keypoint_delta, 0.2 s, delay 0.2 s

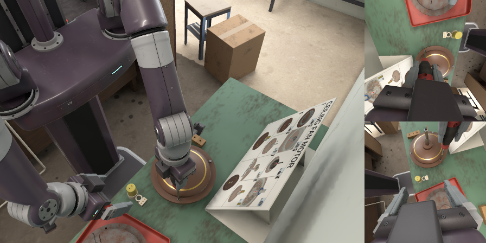R -174 660 272, 39 82 42, 73 0 -68, 94. L -18 664 314, 0 100 0, -64 0 77, 33. Base. Camera 865, 0 80 60, 100 0 0

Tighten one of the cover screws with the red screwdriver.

R500500501500500499500500499 L498501505532500502469500497 B500500500
